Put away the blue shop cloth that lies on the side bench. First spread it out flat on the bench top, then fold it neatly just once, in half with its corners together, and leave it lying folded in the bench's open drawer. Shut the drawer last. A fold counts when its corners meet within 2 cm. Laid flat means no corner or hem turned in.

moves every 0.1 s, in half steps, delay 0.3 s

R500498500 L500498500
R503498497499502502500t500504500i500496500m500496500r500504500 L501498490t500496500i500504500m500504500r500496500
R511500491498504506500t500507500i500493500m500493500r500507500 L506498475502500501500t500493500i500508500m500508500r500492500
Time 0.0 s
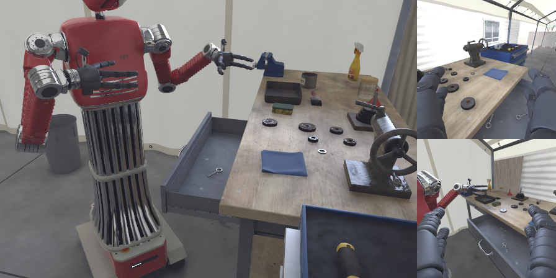C527 R432575510574507567567503426126t518426647i518574647m482574647r482426647e347633505 L532593608546507411411504455126t518574647i518426647m482426647r482574647e443635688

R522504484496508513500t500510500i500491500m500491500r500509500 L512498451506500502500t500490500i500510500m500510500r500490500
R535508476492512518500t500510500i500490500m500490500r500510500 L519500428507500504500t500490500i500510500m500510500r500490500
R542510467491514522500t500508500i500490500m500490500r500510500 L523500411509500505500t500491500i500510500m500510500r500490500
R547510465490514524500t500506500i500489500m500489500r500511500 L526500401509500505500t500494500i500510500m500510500r500490500
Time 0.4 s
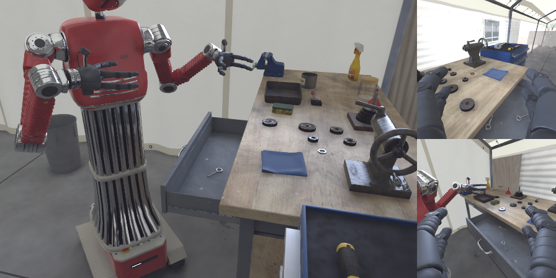C527 R433575509575510565565504424120t518432647i518568647m482568647r482432647e347632505 L533593605546508411411504455120t518568647i518432647m482432647r482568647e445635688

R547510465492516525500t500505500i500489500m500489500r500511500 L524498399509500505500t500495500i500511500m500511500r500489500
R547510465490518526500t500506500i500489500m500489500r500511500 L524498399511500506500t500494500i500511500m500511500r500489500
R547510465490516526500t500507500i500489500m500489500r500511500 L526500399511500506500t500493500i500511500m500511500r500489500
R549510465490516524500t500508500i500489500m500489500r500511500 L526500399511500506500t500492500i500511500m500511500r500489500
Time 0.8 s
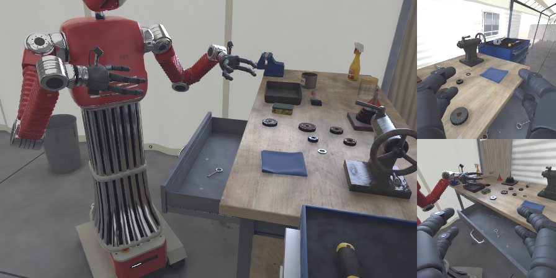C527 R443578502578526557557509418096t518443647i518555647m482555647r482445647e349625498 L538593585545515412411504455096t518557647i518445647m482445647r482555647e463633687

R549510465490516524500t500508500i500489500m500489500r500511500 L526500399511500504500t500492500i500505500m500505500r500495500
R547510465490516524500t500508500i500489500m500489500r500511500 L524498399510502503500t500492500i500505500m500505500r500495500
R547510465490518526500t500508500i500489500m500489500r500511500 L524500399509502505500t500492500e586470423
R549510465490518526500t500508500i500488500m500488500r500512500 L524500399511500506500t500500499i500507499m500507499r500493499e578470414
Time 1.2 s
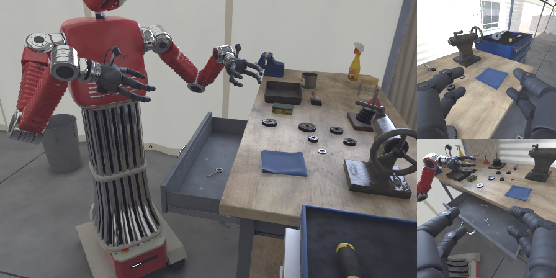C527 R453582494577544545545513411074t518452647i518541647m482541647r482458647e354615492 L543594563544523413410504456074t518548647i518458647m482458647r482542647e487630676

R548510467490516524500t500509500i500488500m500488500r500512500 L526498401513500506500t500489498i500522496m500522496r500478496e571466409
R546510469490516524500t500510499i500494499m500494499r500506499 L524494407513502506500t500498500i500499500m500499500r500501500e562464411
R543508470491516522500t500511500i500494500m500494500r500506500 L519492422518502510500t500498501i500494501m500494501r500506501e557458413
R540506473491514520500t500511500i500496500m500496500r500504500 L514492444527502515500t500502501e553450420
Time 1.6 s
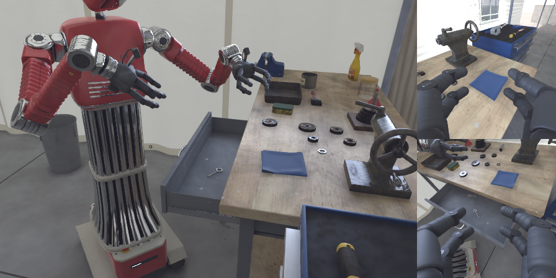C527 R464585486572561533531513406050t518462647i518528647m482528647r482472647e362604488 L549595542543531415410504456061t518542646i518464646m482464646r482536646e506624660

R538506474492512518500t500505500i500499500m500499500r500501500 L511490459532502517500
R535506476492512518500t500508498i500486496m500486496r500514496 L507488465533502515500
R535506478492512518500t500502500i500499500m500499500r500501500 L507488465533504515500
R535508476492512518500t500502500i500498500m500498500r500502500 L509488465532504517500
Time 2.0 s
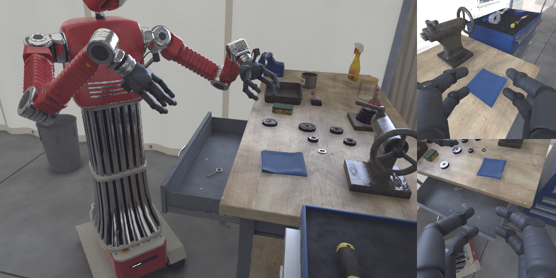C527 R473588479564574522520512403030t518475647i518521647m482521647r482479647e371594487 L553594527539548421409503458059t518538647i518463647m482463647r482537647e518615642

R535508476492512518500t500501501i500506502m500506502r500494502 L509486465531502516500
R537506476492512518500 L507488465531502516500
R537506476492512518500i500503500m500503500r500497500 L508486463533502515500
R535506476493512517500 L508488463533502515500
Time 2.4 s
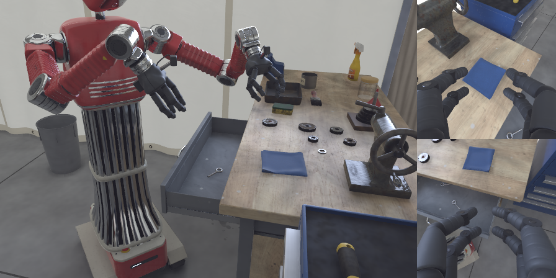C527 R480591473554583513510509401022t518479646i518517646m482517646r482483646e380585488 L555593520530569434408503460059t518538647i518462647m482462647r482538647e525604624

R535506478493512517500 L508486463531502514500
R535506478493512517500 L507488466529502514500
R529504482493510515500 L506490475525500512500
R518500489494506511500 L504492482518500508500
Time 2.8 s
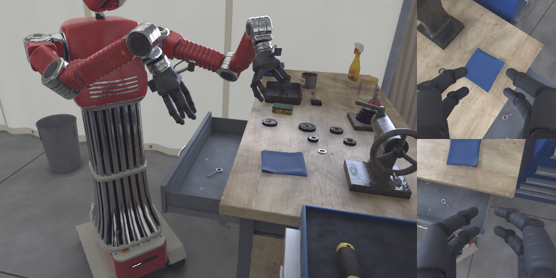C527 R488593468543590504501504400024t518480647i518520646m482520646r482480646e391574493 L557592512520586453407501462059t518538647i518462647m482462647r482538647e525592605

R508498494 L501494490510500503500
R503498499497502501500
L499496502500500500500
L499496502
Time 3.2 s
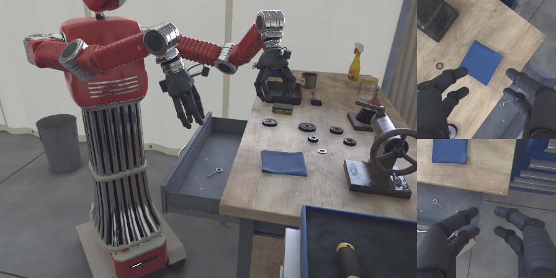C527 R493595464534594499495501400024t518480647i518520646m482520646r482480646e403562503 L558591507513594468407500463059t518538647i518462647m482462647r482538647e522580590

hold
hold
hold
R497494503 L499494504
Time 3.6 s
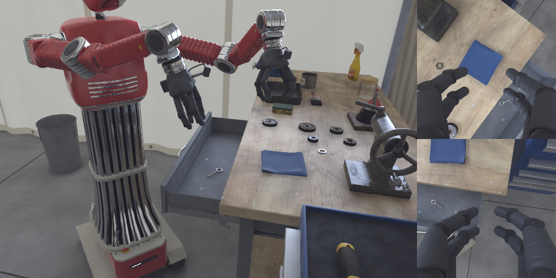C527 R493595464534594498494500400024t518480647i518520646m482520646r482480646e404561504 L558591507512594468407500463059t518538647i518462647m482462647r482538647e522579589

R497492503
hold
L497496501
hold
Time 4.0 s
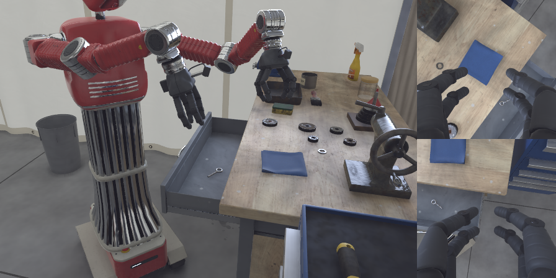C527 R493594464534594498494500400024t518480647i518520646m482520646r482480646e404561504 L558590507512594468407500463059t518538647i518462647m482462647r482538647e522579589

R499498502 L497498501
R499508502e504514501 L499508502e504502506
R499524502e506536500 L499522502e513508517
R499540502e505558497 L500538500e519518521
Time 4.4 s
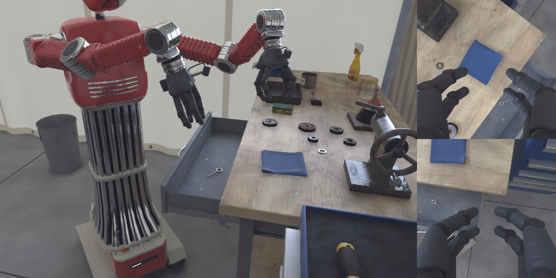C527 R493594464534594498494500400024t518480647i518520646m482520646r482480646e404561504 L558590507512594468407500463059t518538647i518462647m482462647r482538647e522579589

R500550500e506568496 L500550500e519528519
R500546500500500500500e504564495 L500548500e514530515
R497538503e504556495 L499536504500500500500e511530510
R499532504e504550495 L497532503e509528505
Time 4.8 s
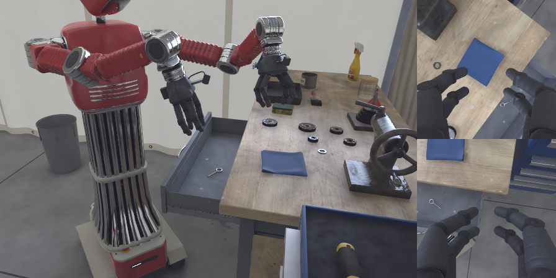C527 R493601464534594498494500400024t518480647i518520646m482520646r482480646e405568504 L558597507513594468407500463059t518538647i518462647m482462647r482538647e524581592

R499532502e504548495 L497528501e509528505
R499538502e506556496 L500536500e509532505
R499532502e506552496 L499534502e509532505
R497532501e506550496 L499532504e509530505
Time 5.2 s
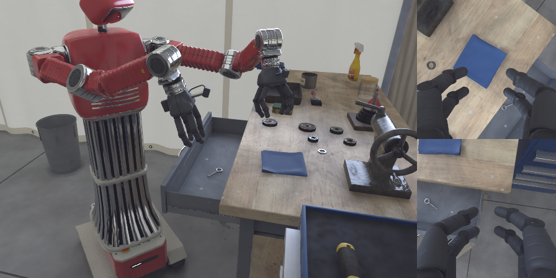C527 R493610464534594498494500400024t518480647i518520646m482520646r482480646e405581502 L558606507513594469407500463059t518538647i518462647m482462647r482538647e526587594

R497528501e506548496 L499528504e509528505
R499530504e507552498 L497530501e509528505
R499522502e509546499 L497520501e509524505
Re510534501 L499508504e507514504
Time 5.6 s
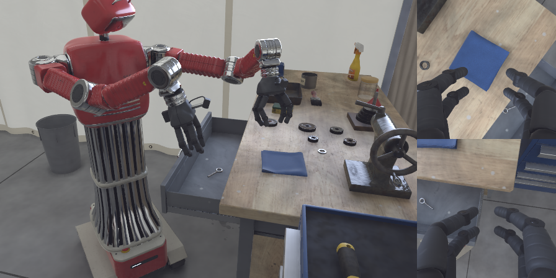C527 R493618464534594498494500400024t518480647i518520646m482520646r482480646e406592501 L558614507513594468407500463059t518538647i518462647m482462647r482538647e528594596

R499496504
R499490504
hold
hold
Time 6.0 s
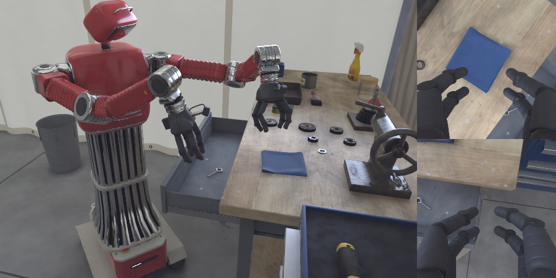C527 R493622464534594498494500400024t518480647i518520646m482520646r482480646e408601501 L558618507513594468407500463059t518538647i518462647m482462647r482538647e530598597

L502514492
L507530485
L512550475
L517564468
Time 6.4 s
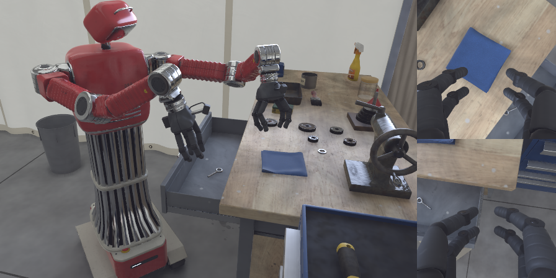C527 R493622464534594498494500400024t518480647i518520646m482520646r482480646e408601501 L558618507513594468407500463059t518538647i518462647m482462647r482538647e530598597

L518570464
L515568465
L513556473
L511538480
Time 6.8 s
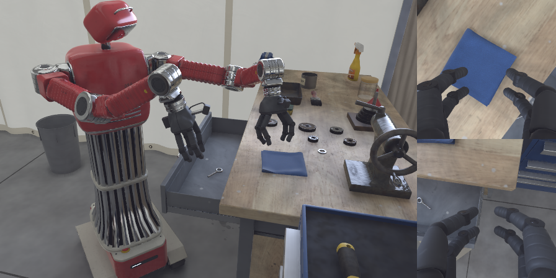C527 R493622464534594498494500400024t518480647i518520646m482520646r482480646e408601501 L561630501512594469407500463059t518538647i518462647m482462647r482538647e529601593

L505516491
L501504498
hold
hold
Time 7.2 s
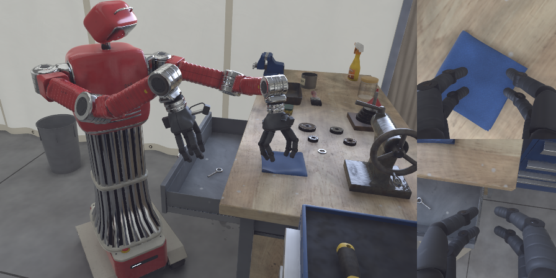C527 R493622464534594498494500400024t518480647i518520646m482520646r482480646e408601501 L564641495512594469407500463059t518538647i518462647m482462647r482538647e526605587

L499498502
L499502502
L499504502
L497504501
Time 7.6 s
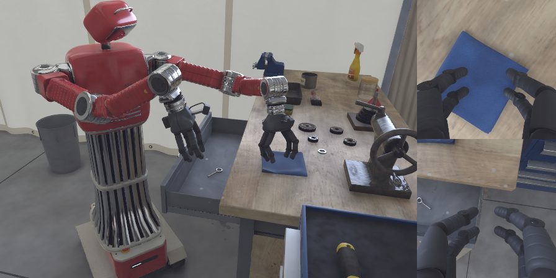C527 R493622464534594498494500400024t518480647i518520646m482520646r482480646e408601501 L564641495513594468407500463059t518538647i518462647m482462647r482538647e526605587

L497504501
L499504502
L499504502
L499504502
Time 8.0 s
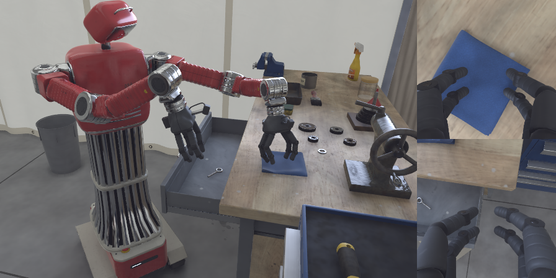C527 R493622464534594498494500400024t518480647i518520646m482520646r482480646e408601501 L564642495513594468407500463059t518538647i518462647m482462647r482538647e526606587

L499502502
L499502502
L499506502
L499496502
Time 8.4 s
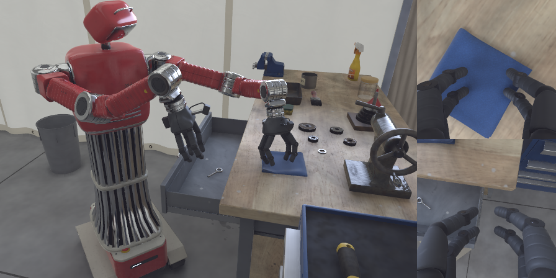C527 R493622464534594498494500400024t518480647i518520646m482520646r482480646e408601501 L564644495513594468407500463059t518538647i518462647m482462647r482538647e526607588

Lr500501500
hold
hold
hold
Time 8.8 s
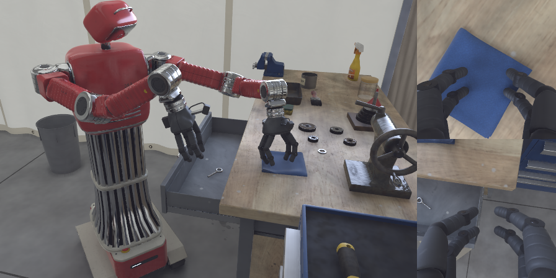C527 R493622464534594498494500400024t518480647i518520646m482520646r482480646e408601501 L564644495512594468407500463059t518538647i518462647m482462647r482538647e526607588

hold
L496500499500498500500
L495502496500494500500
L489502488498488499500r500501501
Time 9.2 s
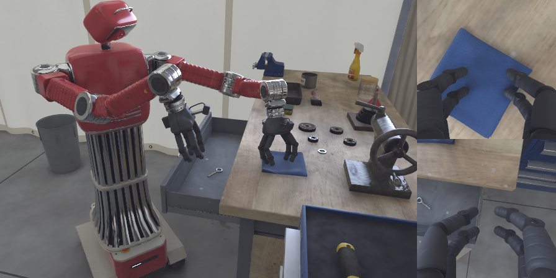C527 R493622464534594498494500400024t518480647i518520646m482520646r482480646e408601501 L564644495513594468407500463059t518538647i518462647m482462647r482538646e526607588

L487500483498484499500
L480500477500478500500r500502501
L475500473500472500500
L472500468500468500500
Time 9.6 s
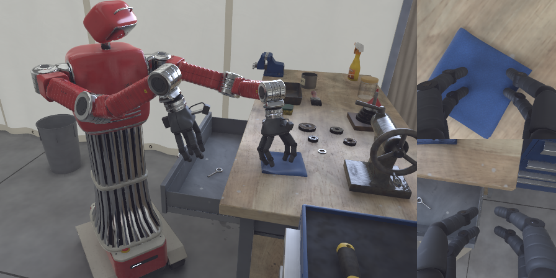C527 R493621464534594498494500400024t518480647i518520646m482520646r482480646e408601501 L562644493514594469409500458059t518538647i518462647m482462647r482537646e526607587

L471502465500464500500r500503501
L471502465501464498500
L469500465501464498500m500501500
L471500465501464498500
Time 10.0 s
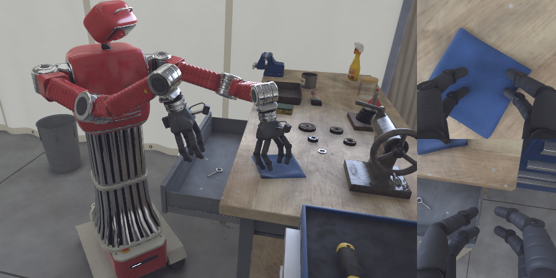C527 R493622464534594498494500400024t518480647i518520646m482520646r482480646e408601501 L558644487520594472420499440059t518538647i518462647m482462647r482537647e523606581

L472502468500466500500r500504500
L477502474500472500500
L481500479501478498500
L485500482501484498500
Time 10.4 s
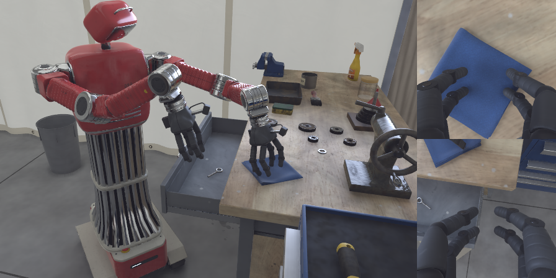C527 R493622464534594498494500400024t518480647i518520646m482520646r482480646e408601501 L553644480527594478438500422059t518538647i518462647m482462647r482537647e517605572

L489502488501490498500m500501500
L495500496500494500500
hold
hold
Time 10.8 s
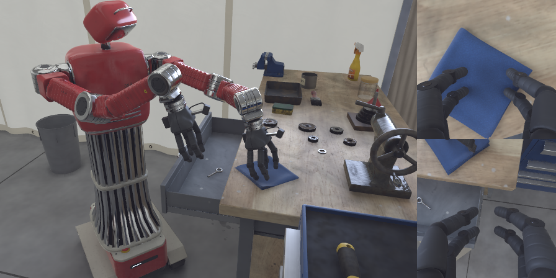C527 R493622464534594498494500400024t518480647i518520646m482520646r482480646e408601501 L549644476529594483450500414059t518538647i518462647m482462647r482538646e511603565

L498484499501500498500t500498500i500502500m500502500r500500501
L493466502501498498500t500494500i500505500m500505500r500495500
L472452514501488498500t500491500i500509500m500508500r500491500
L450448530501478498500t500490500i500511500m500510500r500488500
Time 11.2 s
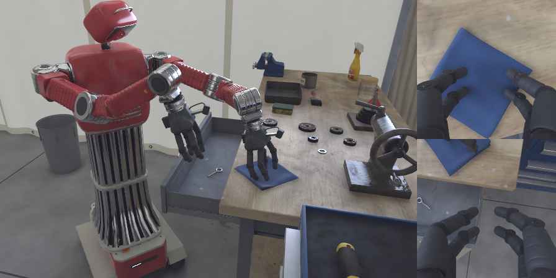C527 R493622464534594498494500400024t518480647i518520646m482520646r482480646e408601501 L549644476529594483451499413059t518538647i518462647m482462647r482538646e510602564

L435456538501470498500t500490500i500511500m500512500r500488500
L430464541500468500500t500494500i500505500m500510500r500489500
L441474533499474502500t500494500i500505500m500505500r500495500
L458480524501482503500t500497499i500504499m500503499r500497499
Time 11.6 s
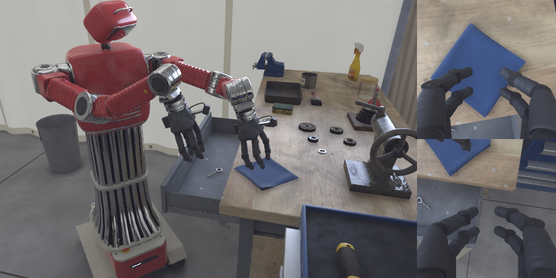C527 R493622464534594498494500400024t518480647i518520646m482520646r482480646e408601501 L542635480532594486461500408039t518528647i518472647m482471647r482529647e512600566

L479488514502490501500t500491497i500514496m500512496r500488496
Lt500499500i500502500m500501500r500498500
Lt500497499i500504499m500504499r500495499
Lt500503502i500496502m500495502r500505502
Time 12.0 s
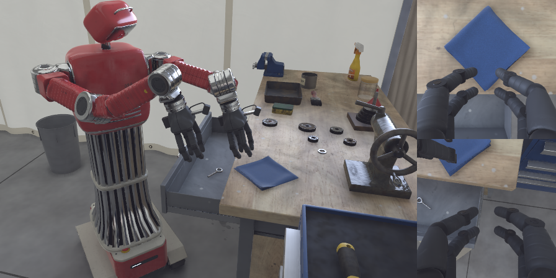C527 R493622464534594498494500400024t518480647i518520646m482520646r482480646e408601501 L532630486534594492476500403025t518520646i518479646m482479646r482521646e514601568

L499498502t500502501i500497501m500497501
L506508500
L515522499499502502500
L524538497499504502500
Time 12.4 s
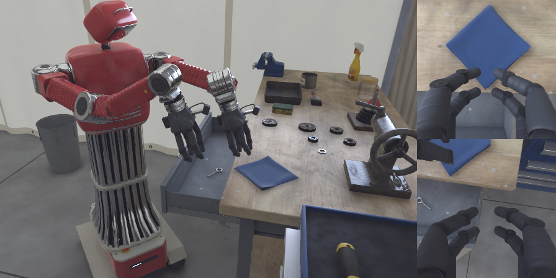C527 R493622464534594498494500400024t518480647i518520646m482520646r482480646e408601501 L531630486534594492477500403020t518519646i518482646m482482646r482518646e514601568

L530544497499506502500
L523540499
L515530499500502500500
L506520500
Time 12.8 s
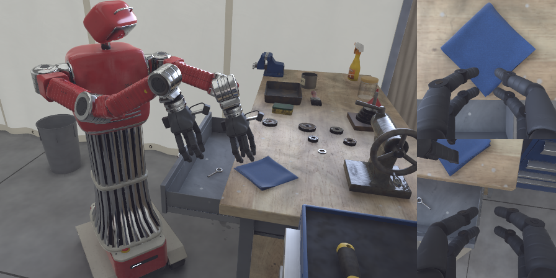C527 R493622464534594498494500400024t518480647i518520646m482520646r482480646e408601501 L535637485533594492475500403023t518520647i518480646m482480646r482520647e515603569

L502516501
L499508502
hold
hold
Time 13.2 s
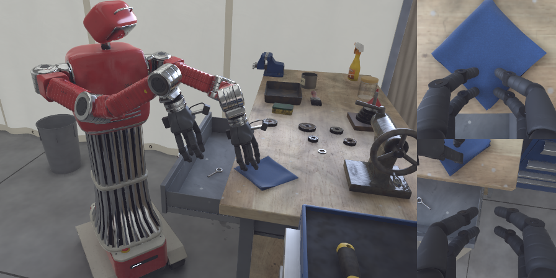C527 R493622464534594498494500400024t518480647i518520646m482520646r482480646e408601501 L538643485533594491474500403023t518520647i518480646m482480646r482520647e515606570

hold
Lt500496500i500503500m500503500r500496500
Lt500495500i500504500m500504500r500495500
Lt500495500i500504500m500504500r500495500
Lt500495500i500504500m500504500r500495500
Lt500495500i500504500m500504500r500495500
